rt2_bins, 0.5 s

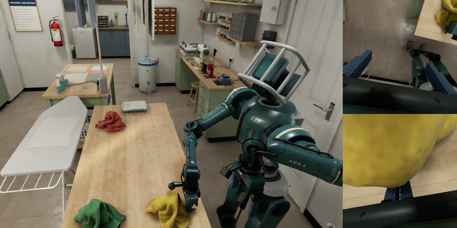R 405 118 896, 0 0 -100, 0 -100 0, 4. L 311 376 1221, 0 0 -100, 0 -100 0, 110. Base. Camera 636 864 1790, -16 -88 -46, -99 17 2

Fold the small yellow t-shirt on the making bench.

0 125 124 136 128 129 141 243 129 126 125 128 128 122 103 128 128 128
